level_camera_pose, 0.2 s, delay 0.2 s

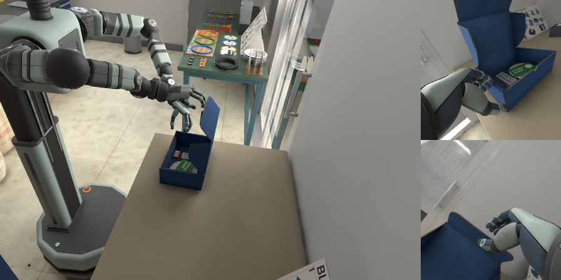R 3 507 830, 67 73 15, 74 -66 -12, 27, tips 12 19 104, 17 58 105, 3 59 105, -10 59 103. L -71 723 970, -13 81 -58, -92 13 38, 50, tips 13 -8 105, 18 -71 106, 3 -71 105, -10 -71 102. Base. Camera 1628, 6 62 78, 100 -9 0
R501627457567573515574434488027t500500500i500500500m500500500r500500500 L482681493487581442408513538050t500500500i500500500m500500500r500500500 B500500500

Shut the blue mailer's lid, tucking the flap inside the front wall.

R500626457566573515575435488040t500494500i501507500m500506500r500507500 L482682493486581443408511538050i500501499
